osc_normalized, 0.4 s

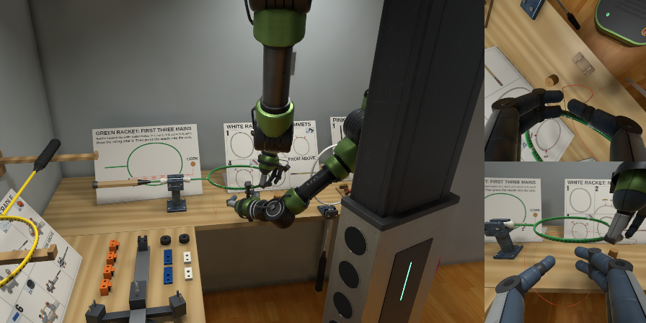R 414 102 910, 92 -30 -24, -28 -95 10, 29, tips 0 -24 145, 12 22 146, -12 22 146. L 464 -59 899, 17 -30 -94, -34 88 -34, 5, tips 0 12 129, 12 -11 130, -12 -11 130. Base. Camera -555 660 1561, 79 -45 -42, -49 -87 3

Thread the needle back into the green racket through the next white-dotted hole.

[0.000, 0.000, 0.000, 0.000, 0.000, 0.000, 0.55, 0.000, 0.000, 0.000, 0.000, 0.000, 0.000, 0.000, 0.000, 0.000, -0.038, -0.018, 0.032, 0.025, 0.028, 0.036, 0.90, 0.000, 0.000, 0.000, 0.000, 0.000, 0.000, 0.000, 0.000, 0.000, 0.000, 0.000, 0.000]
